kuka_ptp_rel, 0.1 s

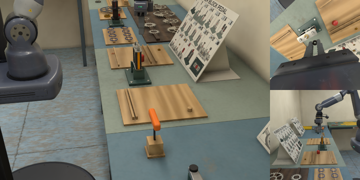R joints -6 29 84 0 67 -161, 506 45 1043, 0 0 -100, 23 97 0, 16. Torso joints 540. Base. Camera 295 -1205 1456, 13 87 -47, 99 -15 -2

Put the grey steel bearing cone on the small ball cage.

PTP_REL {A1 0.84, A2 -0.67, A3 1.16, A4 0.00, A5 -0.49, A6 -0.84}
GRIP(11.7)
